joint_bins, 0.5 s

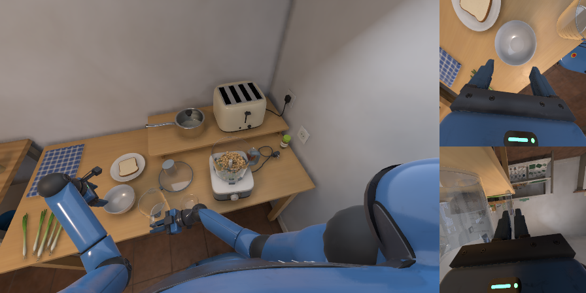R joints -40 5 63 87 -46 -107, 354 220 82, 2 95 -30, -100 1 -4, 13. L joints 27 13 105 7 -105 95, 503 406 213, 25 0 -97, -84 -50 -22, 77. Torso joints 776. Base. Camera 103 -18 915, 59 -15 -79, -25 -97 0

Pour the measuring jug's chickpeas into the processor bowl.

128 128 128 128 128 128 0 128 128 128 128 128 128 208 128 128 128 128
